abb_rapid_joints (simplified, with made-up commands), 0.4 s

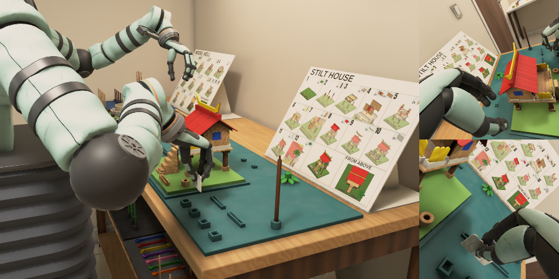R joints 24 52 -48 136 43 -104 103, 374 -183 81, 7 0 -100, 100 -3 7, 0, tips 13 34 105, 18 45 106, 4 45 105. L joints 41 48 -15 103 117 -97 23, 468 177 241, -18 -26 -95, -61 78 -10, 30, tips 12 -18 105, 18 -61 105, 4 -60 106. Torso joints 304. Base. Camera 77 -902 388, 40 87 -28, 91 -41 0
T_ROB_R: MoveAbsJ [23.7,51.8,-47.8,135.6,43.2,-104.2,103.2], v10, fine, tool0;
T_ROB_R: g_MoveTo 0.0;
T_ROB_R: Set_thumb [13.4,34.4,104.8];
T_ROB_R: Set_index [17.5,44.6,105.6];
T_ROB_R: Set_middle [4.0,44.7,105.3];
T_ROB_L: MoveAbsJ [40.8,48.3,-14.5,103.3,116.9,-96.7,23.3], v10, fine, tool0;
T_ROB_L: g_MoveTo 29.7;
T_ROB_L: Set_thumb [12.5,-18.1,104.8];
T_ROB_L: Set_index [18.2,-60.7,105.2];
T_ROB_L: Set_middle [3.9,-60.2,105.7];
Set_torso [304.0];
Set_base [0.0,0.0,0.0];

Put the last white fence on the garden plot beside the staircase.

T_ROB_R: MoveAbsJ [23.6,37.6,-53.1,137.0,40.7,-120.8,109.7], v200, fine, tool0;
T_ROB_R: Set_thumb [14.8,44.0,101.6];
T_ROB_R: Set_index [17.7,38.9,103.5];
T_ROB_R: Set_middle [4.0,41.5,103.6];
T_ROB_L: MoveAbsJ [40.8,48.3,-14.5,103.3,117.0,-96.7,23.3], v10, fine, tool0;
T_ROB_L: g_MoveTo 30.0;
T_ROB_L: Set_thumb [12.7,-18.6,104.9];
T_ROB_L: Set_index [18.1,-60.3,105.2];
T_ROB_L: Set_middle [3.9,-60.2,105.6];
Set_base [0.0,0.1,0.0];
